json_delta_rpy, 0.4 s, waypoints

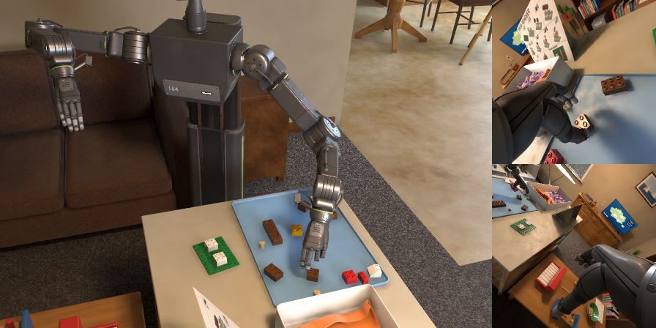R 440 -225 358, 0 0 -100, 80 60 0, 81, tips 13 -10 103, 18 89 104, 3 90 105, -11 90 102, -24 88 86. L 514 475 67, 0 -1 -100, -100 6 0, 48, tips 12 -9 104, 20 -69 105, 5 -69 105, -8 -34 56, -18 -33 50. Base. Camera 1500 554 1054, -80 -21 -57, -26 96 1

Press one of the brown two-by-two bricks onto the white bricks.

{"right": {"position": {"x": 0.1, "y": 0.0, "z": -0.1}, "thumb": {"thumb_x": 0.0, "thumb_y": 0.1, "thumb_z": 0.0}, "index": {"index_x": 0.0, "index_y": -0.1, "index_z": 0.0}, "middle": {"middle_x": 0.0, "middle_y": -0.1, "middle_z": 0.0}}, "left": {"position": {"x": 0.7, "y": 21.9, "z": -13.9}, "rotation": {"roll": 0.6, "pitch": -0.1, "yaw": 2.8}, "grip": 0.60, "thumb": {"thumb_x": 0.2, "thumb_y": 0.3, "thumb_z": 0.1}, "index": {"index_x": 0.0, "index_y": -0.2, "index_z": 0.1}, "middle": {"middle_x": 0.0, "middle_y": -1.2, "middle_z": 0.3}, "ring": {"ring_x": 0.0, "ring_y": 0.0, "ring_z": 0.1}, "little": {"little_x": 0.2, "little_y": 0.0, "little_z": 0.1}}, "base": {"forward": 0.4, "left": 0.1, "turn_left": -0.1}}
